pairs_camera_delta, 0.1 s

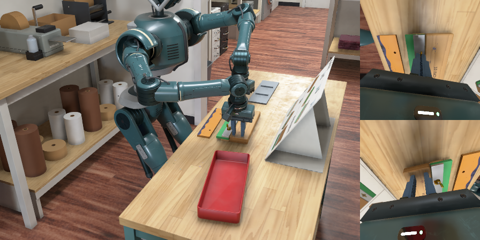R 218 45 1469, 11 77 63, -93 -14 33, 22. L 242 -56 1625, 3 89 46, 81 25 -53, 2. Base. Camera 760, -3 -89 -46

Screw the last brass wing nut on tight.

R: position x=-1 y=+5 z=+2 rotation rx=-0.1 ry=-0.2 rz=+0.2 grip=+1 | L: position x=-1 y=+1 z=+1 rotation rx=+0.1 ry=+0.0 rz=+0.1 grip=-2 | base forward=+0 left=+0 turn_left=+0.0
